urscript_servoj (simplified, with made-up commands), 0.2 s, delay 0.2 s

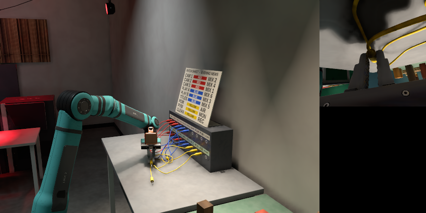R joints -46 15 101 -26 100 146, 541 352 38, -8 -70 -71, 99 -11 -1, 14. Camera 386 -944 604, 15 97 -20, 99 -16 -1
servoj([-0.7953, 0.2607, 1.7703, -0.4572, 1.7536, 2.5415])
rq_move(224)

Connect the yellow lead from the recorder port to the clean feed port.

servoj([-0.8059, 0.1873, 1.7530, -0.5955, 1.7221, 2.2999])
rq_move(255)
